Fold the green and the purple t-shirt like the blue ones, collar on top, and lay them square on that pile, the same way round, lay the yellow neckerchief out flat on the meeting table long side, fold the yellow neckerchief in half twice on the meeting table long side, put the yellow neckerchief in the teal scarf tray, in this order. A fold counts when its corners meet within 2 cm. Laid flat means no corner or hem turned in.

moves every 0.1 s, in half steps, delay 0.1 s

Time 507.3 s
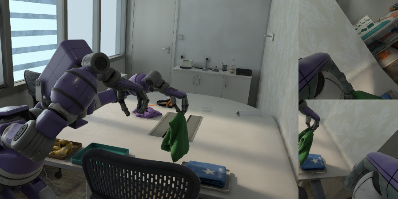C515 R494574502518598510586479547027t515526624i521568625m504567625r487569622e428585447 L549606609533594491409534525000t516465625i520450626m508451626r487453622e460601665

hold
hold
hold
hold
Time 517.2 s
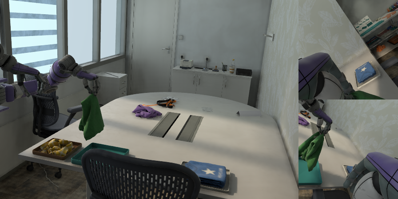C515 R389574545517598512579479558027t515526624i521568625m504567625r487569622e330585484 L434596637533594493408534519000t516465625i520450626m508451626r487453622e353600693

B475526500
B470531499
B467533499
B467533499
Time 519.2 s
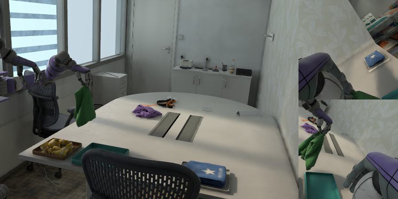C515 R369574591517598512579479557027t515526624i521568625m504567625r487569622e310585529 L414596682533594493408534520000t516465625i520450625m508451626r487453622e334600738

B501520500
B501521500
B500523500
B500525500
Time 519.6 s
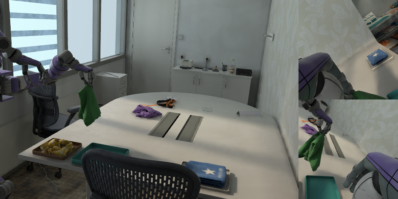C515 R372574600517598512579479557027t515526624i521568625m504567625r487569622e313585537 L417596690533594493408534520000t516465625i520450625m508451626r487453622e336600746

B500527500
B500529500
B501530500
B501531500
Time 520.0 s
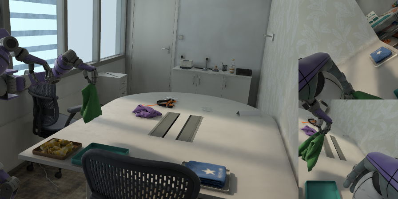C515 R375574611517598512579479557027t515526624i521568625m504567625r487569622e316585548 L420596702533594493408534520000t516465625i520450626m508451626r487453622e340600757

B501532500
B500533500
B500534500
B500536500
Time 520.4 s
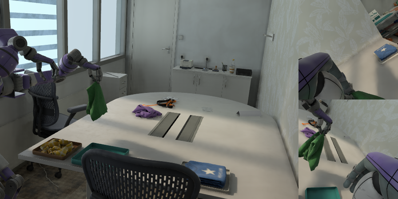C515 R379574624517598512579479557027t515526624i521568625m504567625r487569622e320585562 L424596715533594493408534520000t516465625i520450625m508451626r487453622e344600771

B501537500
B501537500
B501538500
B500538500
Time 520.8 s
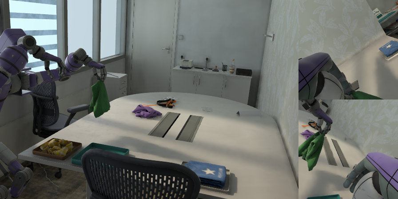C515 R384574640517598512579479557027t515526624i521568625m504567625r487569622e325585577 L429596731533594493408534520000t516465625i520450626m508451626r487453622e348600786

B500539500
B501540500
B501540500
B501540500
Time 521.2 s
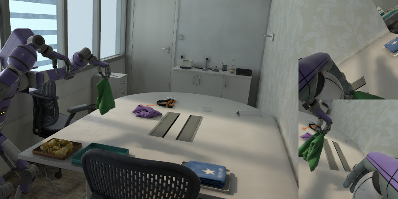C515 R388574656517598512579479557027t515526624i521568625m504567625r487569622e330585594 L433595747533594493408534520000t516465625i520450626m508451626r487453622e353600803

B500540500
B500541500
B500540500
B501539500
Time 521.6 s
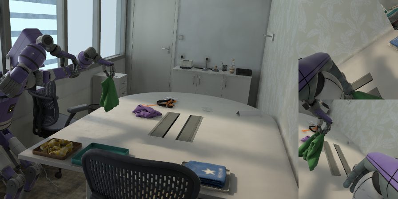C515 R393574673517598512579479557027t515526624i521568625m504567625r487569622e335585611 L439595764533594493408534520000t516465625i520450626m508451626r487453622e358600820

B501539500
B501539500
B500538500
B500537500
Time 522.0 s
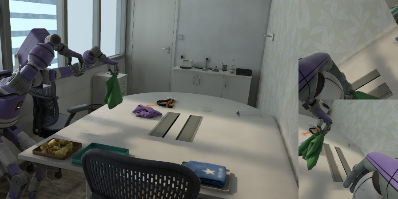C515 R399574690517598512579479557027t515526624i521568625m504567625r487569622e340585628 L444596781533594493408534520000t516465625i520450626m508451626r487453622e363600836

B501537500
B501537500
B500535500
B500534500
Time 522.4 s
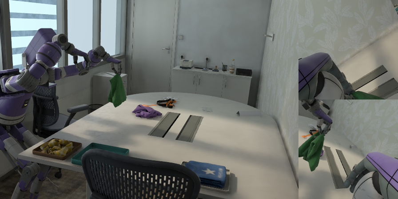C515 R403574704517598512579479557027t515526624i521568625m504567625r487569622e345585643 L448596795533594493408534520000t516465625i520450626m508451626r487453622e368600852

B501532500
B501532500
B500531500
B500529500
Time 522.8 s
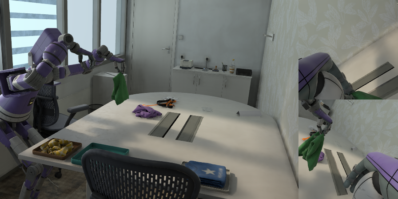C515 R407574719517598512579479557027t515526624i521568625m504567625r487569622e349585657 L453595810533594493408534520000t516465625i520450626m508451626r487453622e372600866

B500527500
B501525500
B501524500
B500523500
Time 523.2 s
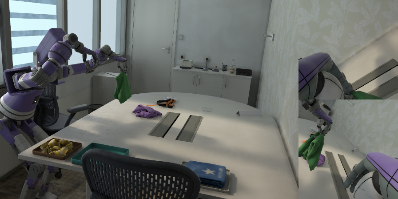C515 R410574730517598512579479557027t515526624i521568625m504567625r487569622e352585669 L455596821533594493408534520000t516465625i520450626m508451626r487453622e376600877

B500521500
B500519500
B500517500
B500515500
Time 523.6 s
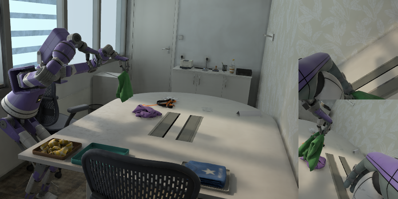C515 R413574740517598512579479557027t515526624i521568625m504567625r487569622e355585678 L459596831533594493408534519000t516465625i520450626m508451626r487453622e378600886

B501513500
B501511500
B500509500
B500507500
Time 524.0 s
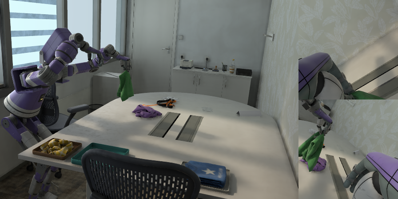C515 R415574746517598512579479557027t515526624i521568625m504567625r487569622e357585683 L460596837533594493408534520000t516465625i520450625m508451626r487453622e380600892

B500505500
hold
hold
hold
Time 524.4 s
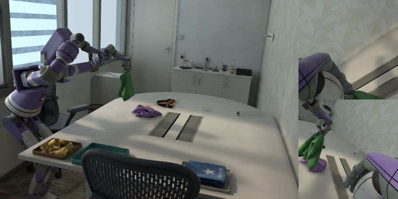C515 R416574748517598512579479557027t515526624i521568625m504567625r487569622e357585685 L461596839533594493408534520000t516465625i520450626m508451626r487453622e381600894

hold
hold
hold
hold
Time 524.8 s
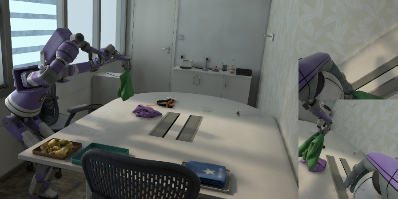C515 R416574748517598512579479557027t515526624i521568625m504567625r487569622e357585685 L461596839533594493408534520000t516465625i520450626m508451626r487453622e381600894

hold
hold
hold
hold
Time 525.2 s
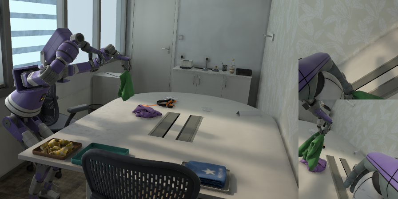C515 R416574748517598512579479557027t515526624i521568625m504567625r487569622e357585685 L461596839533594493408534520000t516465625i520450626m508451626r487453622e381600894

hold
hold
hold
hold
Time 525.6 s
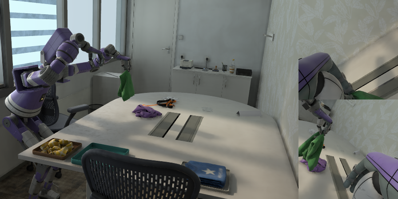C515 R416574748517598512579479557027t515526624i521568625m504567625r487569622e357585685 L461596839533594493408534520000t516465625i520450626m508451626r487453622e381600894

hold
hold
hold
hold
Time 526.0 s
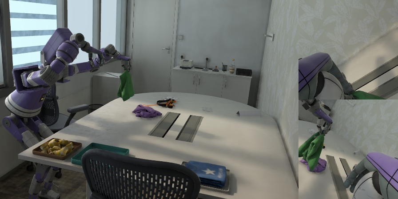C515 R416574748517598512579479557027t515526624i521568625m504567625r487569622e357585685 L461596839533594493408534520000t516465625i520450626m508451626r487453622e381600894

hold
hold
hold
hold
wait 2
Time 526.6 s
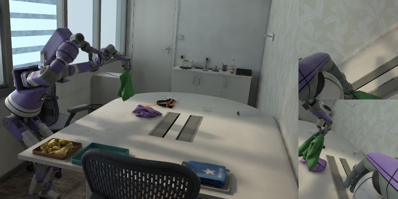C515 R416574748517598512579479557027t515526624i521568625m504567625r487569622e357585685 L461596839533594493408534520000t516465625i520450626m508451626r487453622e381600894

hold
hold
hold
hold
hold
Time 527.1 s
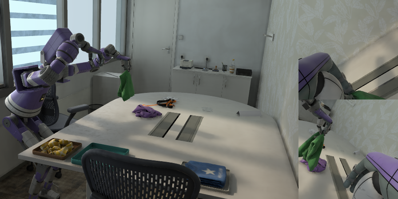C515 R416574748517598512579479557027t515526624i521568625m504567625r487569622e357585685 L461596839533594493408534520000t516465625i520450626m508451626r487453622e381600894

hold
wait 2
R500504493 L500500486
R501508488 L500502468500502500500
R501510481500502500500 L503504451500504500500
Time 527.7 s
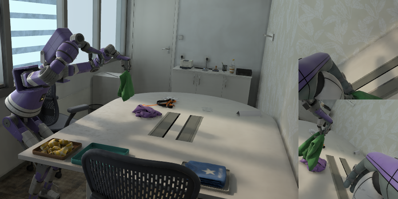C515 R416575747517598512579479557027t515526624i521568625m504567625r487569622e357585685 L461596837533594493408534520000t516465625i520450626m508451626r487453622e381600894

R502512477499504502500 L504504439500506500500
R501516474 L505504435500506497500
R501520474499502502500 L503506433500504497500
R501522474 L505510435500504500500
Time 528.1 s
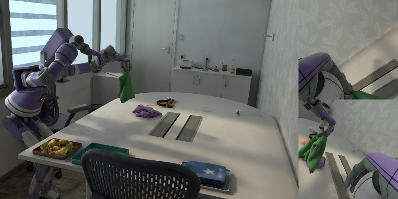C515 R416577743516598511580480556027t515526624i521568625m504567625r487569622e355587683 L462596825534594492409535523000t516465625i520450626m508451626r487453622e387600888

R504522473500502500500 L507512439500506500500
R501522474499502502500 L508512440498506499500e526496467
R500522476499502502500 L508512440500506497500
R500524476499502502500 L508514440
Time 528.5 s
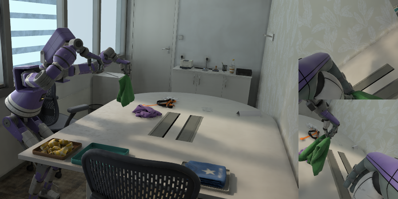C515 R417582737516598511581481555027t515526624i521568625m504567625r487569622e352591679 L463599811534594490410535526000t516465625i520450626m508451626r487453622e394600880

R501528474499502502500 L509518438500504500500
R500528473500502500500 L511516439498506499500
R500528473500504500500 L510516444500506497500
R501530474 L510516444500506497500
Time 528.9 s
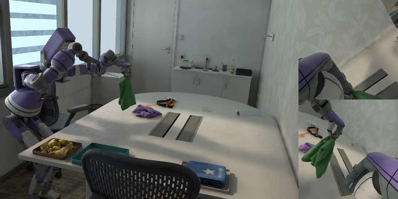C515 R416589730515598510582482554027t515526624i521568625m504567625r487569622e349595676 L465603796534593488412536530000t516465625i520450626m508451626r487453622e399601872

R503530475499502502500 L512518445
R505530476499502502500 L513518448498504499500
R503530475499502502500 L513518448498506499500e515500464
R502532472499502502500 L512520445
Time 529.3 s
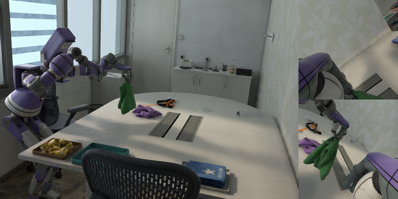C515 R417596725515599509584483552027t515526624i521568625m504567625r487569622e345599673 L468607784535593487413537533000t516465625i520450626m508451626r487453622e404603863

R502534470 L513518440
R502540470499502502500 L516524436
R502544470 L521528436
R501546471499502502500 L524532439
